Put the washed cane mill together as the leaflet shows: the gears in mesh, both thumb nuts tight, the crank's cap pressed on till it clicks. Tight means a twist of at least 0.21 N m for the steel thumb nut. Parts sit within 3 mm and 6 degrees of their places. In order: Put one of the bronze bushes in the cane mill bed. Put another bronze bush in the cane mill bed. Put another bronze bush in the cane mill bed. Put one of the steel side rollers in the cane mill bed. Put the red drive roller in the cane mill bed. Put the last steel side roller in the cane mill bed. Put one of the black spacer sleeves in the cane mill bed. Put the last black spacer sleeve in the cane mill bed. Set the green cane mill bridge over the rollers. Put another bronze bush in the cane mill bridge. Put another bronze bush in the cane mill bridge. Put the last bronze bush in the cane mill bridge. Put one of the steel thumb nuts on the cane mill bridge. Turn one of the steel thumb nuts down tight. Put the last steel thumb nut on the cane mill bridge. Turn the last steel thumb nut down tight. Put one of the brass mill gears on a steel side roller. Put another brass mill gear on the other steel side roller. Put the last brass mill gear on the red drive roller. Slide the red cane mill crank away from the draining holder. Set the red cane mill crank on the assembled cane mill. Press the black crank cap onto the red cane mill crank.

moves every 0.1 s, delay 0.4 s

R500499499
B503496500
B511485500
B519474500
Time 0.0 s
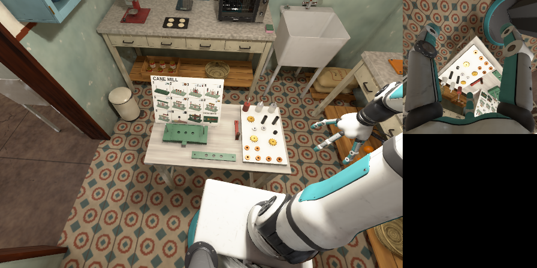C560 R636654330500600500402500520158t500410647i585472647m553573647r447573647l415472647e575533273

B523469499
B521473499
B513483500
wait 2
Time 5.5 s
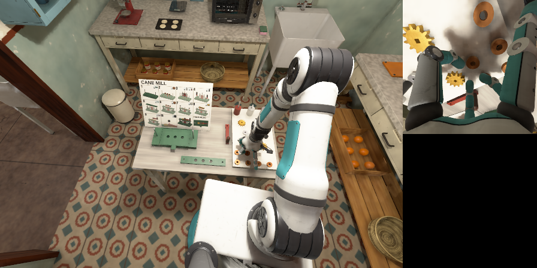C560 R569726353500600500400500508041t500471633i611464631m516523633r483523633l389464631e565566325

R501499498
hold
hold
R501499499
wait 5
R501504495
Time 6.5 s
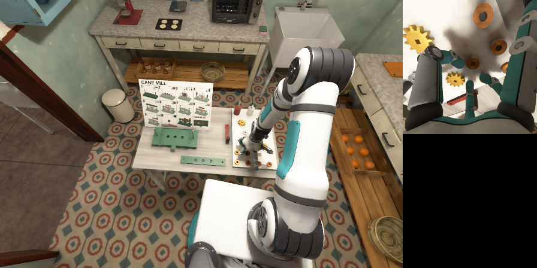C560 R570726353500600500400500508041t500471633i612464630m516523633r483523633l388464630e566566325

R501509492
R501511494
R501512496
R501510498
R501507499
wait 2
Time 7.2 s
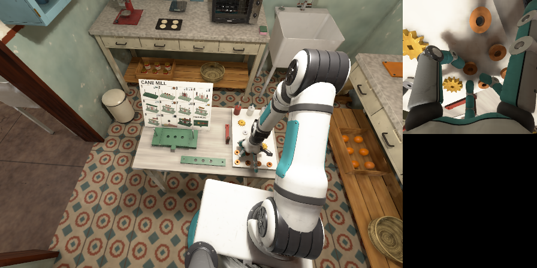C560 R570731351500600500400500508041t500471633i612464630m516523633r483523633l388464630e566570327

R500500499t500502500i501500499m499499500r501499500l499500499
Rt500505500m497496500r503496500
Rt500505500
Rt500505500i502499498m497496500r503496500l498499498
Rt500504500m497496500r503496500
R501500498t500504500m497496500r503496500
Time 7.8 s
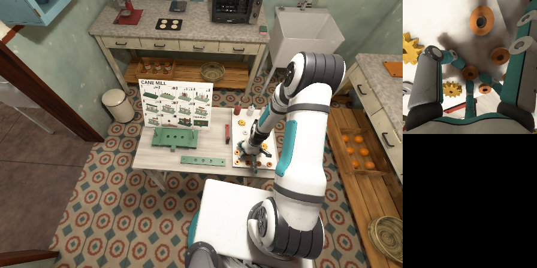C560 R570733351500600500400500508040t500472632i611464631m516522632r484523632l389464631e566571328

Rt500501500m497496500r503496500
R501500499m500499500r500500499
Rt500503498i499500501m499497498r501498498l501500501
Rt500506496i495501504m497496497r503497497l505501504
Rt500506496i492502507m497495496r503496497l508502507
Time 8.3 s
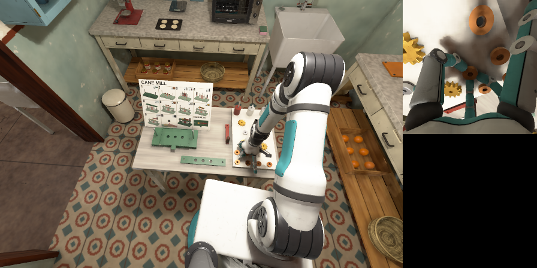C560 R570733351500600500400500508026t500479633i612464630m512517633r488517633l388464630e567571328

Rt500506496r504495497
Ri494502505r503495497l506502505
Ri494502504m497495497l507503506
R500495498i495502503l508503506
R500489498
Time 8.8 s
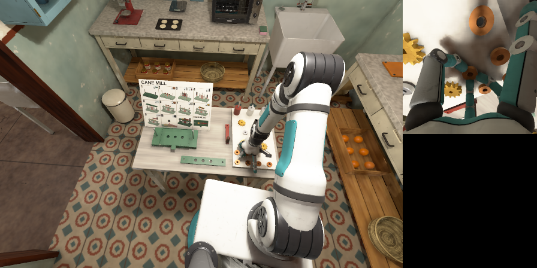C560 R570733351500600500400500508025t500479632i606465635m512517632r488516632l392464633e567571328

R501483499i494502504
R500478499500501500500i493502504l505502503
R496470498500504500500
R490466496500507500500m497494497l505502503
R479469495500513500500i496502502l505501503
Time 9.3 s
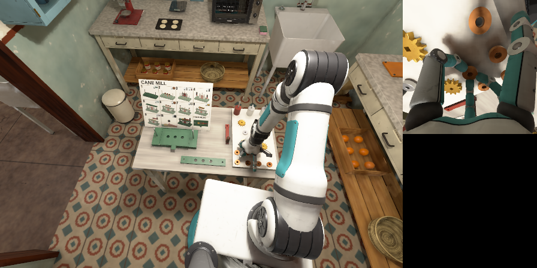C560 R570728350500600500400500508025t500479632i598468641m512517632r488516632l400468640e566568326

R469475494500520500500
R466481495500523500500
R466486495500523500500
R466489497500523501500
R466491498500523501500
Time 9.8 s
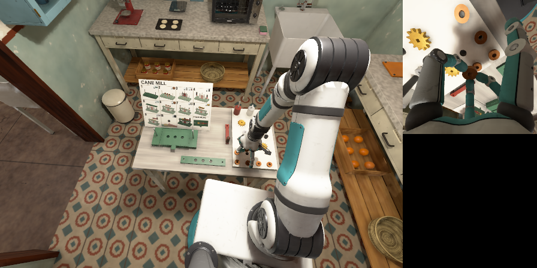C560 R561713349501600501404500528025t500479632i591470644m512516632r488516632l406469643e558554316

R466493499500523501500
R466494500500523501500
R467495501500523501500
R467496501500522501500
R467496503500522501500
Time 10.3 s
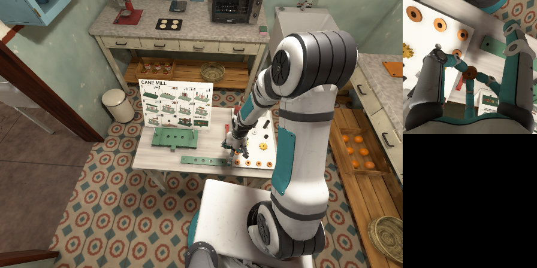C560 R541708348501600500426500567025t500479632i590471645m512516632r488516632l407469644e546550311

R467497504500523500500
R467498504500523500500
R467499505500523501500
R467499506500523501500
R467499507500523501500
